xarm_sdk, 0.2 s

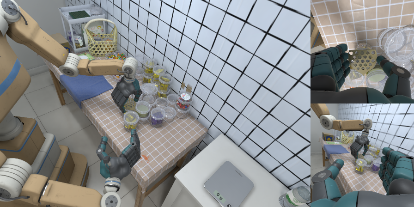R 563 -45 227, -5 100 0, 97 4 25, 119, tips 0 -74 180, 43 71 184, 14 71 184, -14 71 184, -43 71 184. L 547 298 115, -2 -1 -100, 77 64 -2, 89, tips 0 60 180, 43 -55 184, 14 -55 184, -14 -55 184, -43 -55 184. Camera 654 -508 990, 5 68 -73, 99 6 13
right.set_servo_cartesian([563.4, -45.5, 226.6, 90.7, -75.6, -178.0])
right.set_gripper_position(646)
right.move_thumb(0.0, -73.6, 180.3)
right.move_index(42.7, 71.0, 183.7)
right.move_middle(14.2, 71.0, 183.7)
right.move_ring(-14.2, 71.0, 183.7)
right.move_little(-42.7, 71.0, 183.7)
left.set_servo_cartesian([547.1, 298.2, 115.2, -178.9, -0.2, 129.7])
left.set_gripper_position(482)
left.move_thumb(0.0, 59.7, 180.4)
left.move_index(42.7, -54.7, 183.8)
left.move_middle(14.2, -54.8, 183.8)
left.move_ring(-14.2, -54.7, 183.8)
left.move_little(-42.7, -54.7, 183.8)

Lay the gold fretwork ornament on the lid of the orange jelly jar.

right.set_gripper_position(652)
right.move_thumb(0.0, -74.2, 180.2)
right.move_index(42.7, 71.7, 183.6)
right.move_middle(14.2, 71.4, 183.7)
right.move_ring(-14.2, 71.4, 183.7)
right.move_little(-42.7, 71.7, 183.6)
left.set_servo_cartesian([546.3, 298.3, 123.2, -178.9, -0.2, 129.6])
left.set_gripper_position(402)
left.move_thumb(0.0, 52.9, 180.5)
left.move_index(42.7, -51.8, 183.8)
left.move_middle(14.2, -51.9, 183.8)
left.move_ring(-14.2, -51.8, 183.8)
left.move_little(-42.7, -51.8, 183.8)
